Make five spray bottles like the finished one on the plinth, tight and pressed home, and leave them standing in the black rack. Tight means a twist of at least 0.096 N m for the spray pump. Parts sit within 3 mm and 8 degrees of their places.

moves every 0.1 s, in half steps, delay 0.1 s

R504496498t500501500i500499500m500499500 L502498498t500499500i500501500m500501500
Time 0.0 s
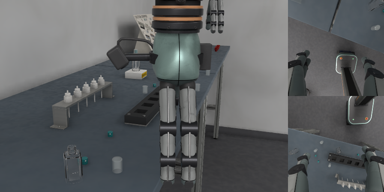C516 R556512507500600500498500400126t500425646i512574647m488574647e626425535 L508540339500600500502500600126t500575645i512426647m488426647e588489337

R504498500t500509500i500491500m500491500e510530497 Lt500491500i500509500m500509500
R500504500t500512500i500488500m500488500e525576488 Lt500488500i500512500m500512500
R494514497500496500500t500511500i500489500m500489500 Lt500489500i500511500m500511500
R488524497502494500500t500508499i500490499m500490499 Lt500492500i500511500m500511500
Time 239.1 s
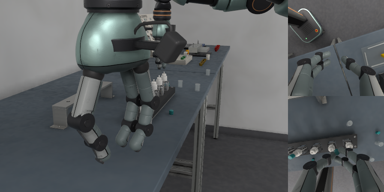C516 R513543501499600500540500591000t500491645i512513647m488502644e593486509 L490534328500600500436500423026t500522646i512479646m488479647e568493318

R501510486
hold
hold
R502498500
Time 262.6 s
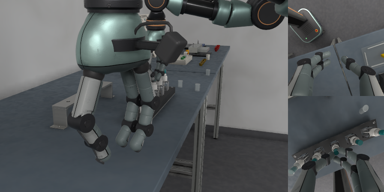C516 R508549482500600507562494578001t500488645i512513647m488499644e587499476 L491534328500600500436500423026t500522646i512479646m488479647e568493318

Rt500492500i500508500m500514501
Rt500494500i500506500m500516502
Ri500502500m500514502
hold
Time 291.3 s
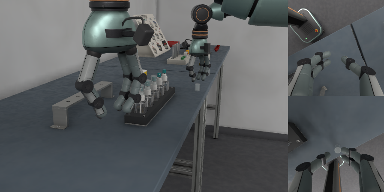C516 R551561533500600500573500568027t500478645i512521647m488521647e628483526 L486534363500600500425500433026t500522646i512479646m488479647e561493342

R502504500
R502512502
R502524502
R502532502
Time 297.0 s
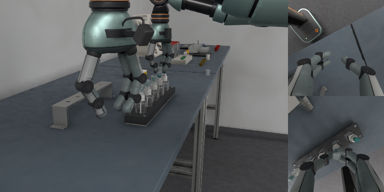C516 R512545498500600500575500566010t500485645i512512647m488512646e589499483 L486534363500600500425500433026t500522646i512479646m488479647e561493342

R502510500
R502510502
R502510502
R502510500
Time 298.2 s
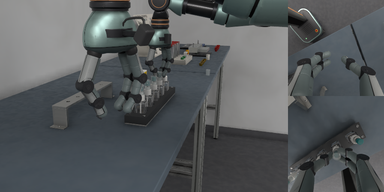C516 R512550498500600500575500566009t500486644i512512646m488512646e590499483 L486534362500600500425500433026t500522646i512479646m488479647e561493342

R504518500
R504518500
R504514500
R504504500
R504492500
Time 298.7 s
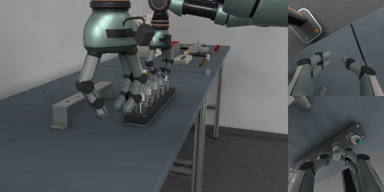C516 R512550498499600500575500566009t500486644i512512646m488511646e590499483 L486534362500600500425500433026t500522646i512479646m488479647e561493342

R504488500
R502486500
hold
hold
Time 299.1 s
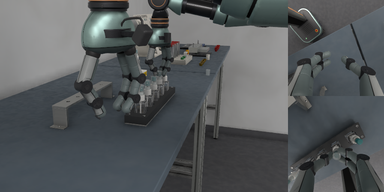C516 R512549499500600500575500566009t500486644i512512646m488512646e590499483 L486534363500600500425500433026t500522646i512479646m488479647e561493342

hold
hold
hold
R502504502t500510496i500491497m500492497
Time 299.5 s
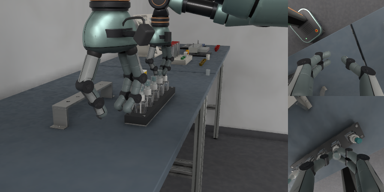C516 R512548498500600500575500566009t500486644i512512646m488512646e590499483 L486534363500600500425500433026t500522646i512479646m488479647e561493342

R504508500t500501500i500499500m500499500
R504506500t500499500i500501500m500501500
R502502500t500498500i500503500m500503500
Rt500497499i500504499m500504499
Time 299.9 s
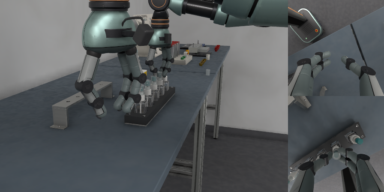C516 R512549498500600500575500566012t500484645i512513647m488513647e590499483 L486534363500600500425500433026t500522646i512479646m488479647e561493342

Rt500495500i500507500m500507500
Rt500494500i500507500m500508500
Rt500497501i500504501m500505501
R502490500
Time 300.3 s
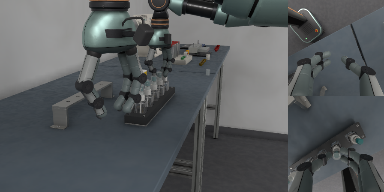C516 R512550498500600500575500566023t500479645i512519646m488519646e590499483 L486534363500600500425500433026t500522646i512479646m488479647e561493342

R504480500
R506466505
R511454513
R526460545
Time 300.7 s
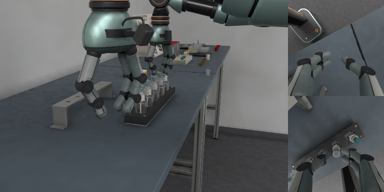C516 R512546499500600500575500566026t500478646i512521647m488521647e590499483 L486534363500600500425500433026t500522646i512479646m488479647e561493342

R549478579
R563494602
R569504609
R569508609
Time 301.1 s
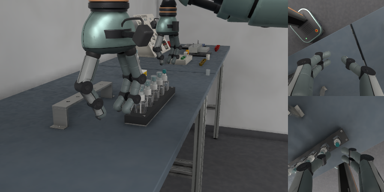C516 R521540513500600500575500566026t500478646i512521647m488521647e598498501 L486535362500600500425500433026t500522646i512479646m488479647e561493341

R569510609
R569512609
R567512606
R569514609
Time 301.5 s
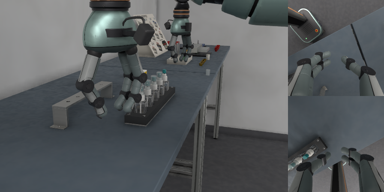C516 R535543536500600500575500566026t500478646i512521647m488521647e614483531 L486534363500600500425500433026t500522646i512479646m488479647e561493342

R569516609
R567516606
R567518604
R567520606
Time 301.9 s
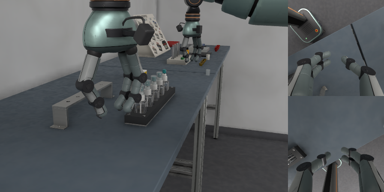C516 R549547560500600500575500566026t500478646i512521647m488521647e623460551 L486534363500600500425500433026t500522646i512479646m488479647e561493342

R567520604
R567522604
R567526606
R561528598
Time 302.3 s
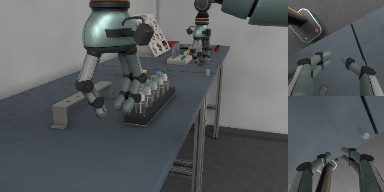C516 R563552583500600500575500566026t500478646i512521647m488521647e623449556 L486534363500600500425500433026t500522646i512479646m488479647e561493342

R558532590
R542530564
R525526536
R511514513
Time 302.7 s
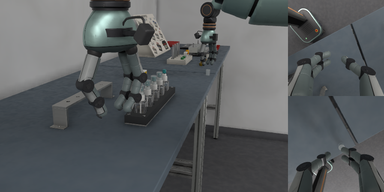C516 R574559602499600499575501566026t500478646i512521647m488521647e620457553 L486534363500600500425500433026t500522646i512479646m488479647e561493342

hold
hold
hold
hold
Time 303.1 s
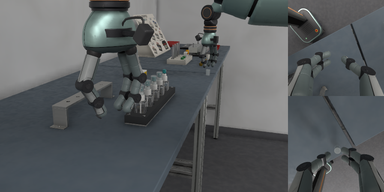C516 R575561604500600500575501566026t500478646i512521647m488521647e619460552 L486534363500600500425500433026t500522646i512479646m488479647e561493342

hold
hold
R500498496
hold
R502496496
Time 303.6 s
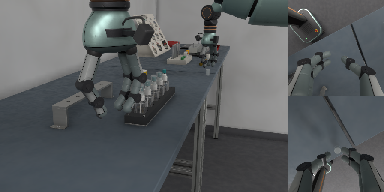C516 R575561604500600500575500566026t500478646i512521647m488521647e619460552 L486534363500600500425500433026t500522646i512479646m488479647e561493342

R502496496
hold
R502500498
R502506500
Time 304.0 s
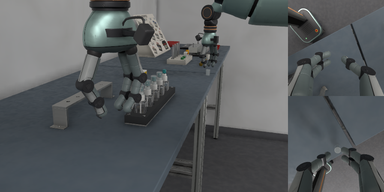C516 R576561604500600500575500566026t500478646i512521647m488521647e619459552 L486534363500600500425500433026t500522646i512479646m488479647e561493342

R502514502
R502526500
R502530500
R502524498
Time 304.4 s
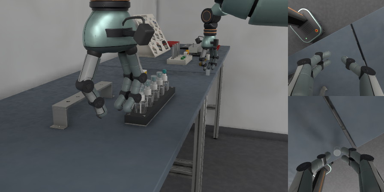C516 R576566604500600499575501566026t500478646i512521647m488521647e615465550 L486534363500600500425500433026t500522646i512479646m488479647e561493342

R502516498
R502506498502500498500
hold
hold
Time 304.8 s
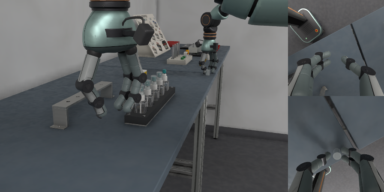C516 R576569604500600500575500566026t500478646i512521647m488521647e613467549 L486534363500600500425500433026t500522646i512479646m488479647e561493342

Rt500503500i500497500m500497500
Rt500505500i500494500m500494500
Rt500505500
Rt500505500i500494500m500494500
Rt500505500i500494500m500494500
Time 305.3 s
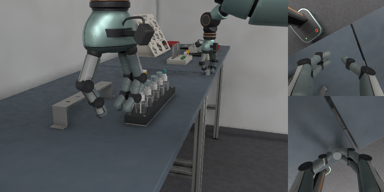C516 R576569604500600500575500566018t500482646i512516647m488517647e613467549 L486534363500600500425500433026t500522646i512479646m488479647e561493342

Rt500505500i500494500m500494500
Rt500503499i500497499m500498499
Rt500508496i500494497m500494497
Rt500514493i500490495m500490495
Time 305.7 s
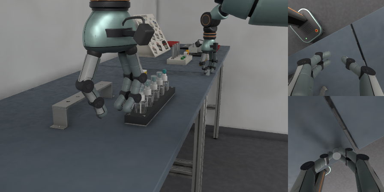C516 R576568604500600500575499566013t500484646i512513648m488514647e613467549 L486534363500600500425500433026t500522646i512479646m488479647e561493342

Rt500516493i500488495m500488495
R502496498
R502490498
R500480498
